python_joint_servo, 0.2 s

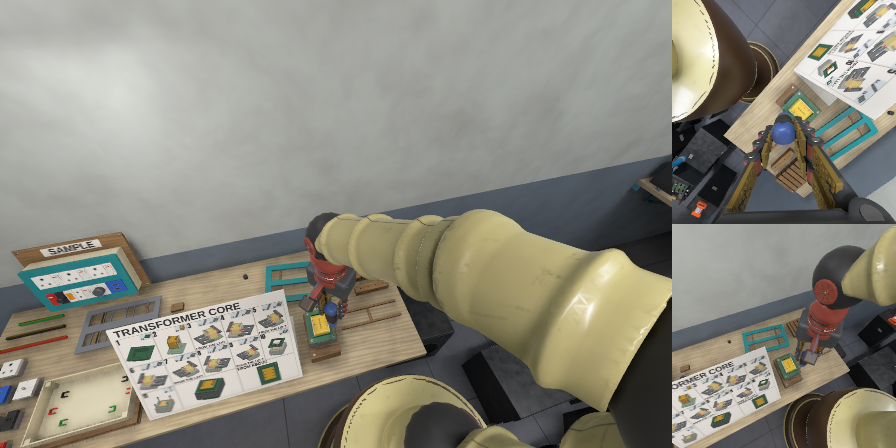R joints -21 -21 27 124 -1 50 63, 337 115 1041, -1 -1 -100, 67 74 -1, 31. Torso joints 198. Base. Camera 48 174 1687, 64 -15 -75, -22 -97 0
arm.servo_j([-0.361, -0.364, 0.479, 2.161, -0.009, 0.873, 1.107])
arm.gripper.move(0.031)
torso.move(0.198)
base.move(0.000, 0.000, 0.000)

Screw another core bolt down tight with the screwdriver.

arm.servo_j([-0.355, -0.364, 0.484, 2.166, -0.001, 0.861, 1.079])
arm.gripper.move(0.025)
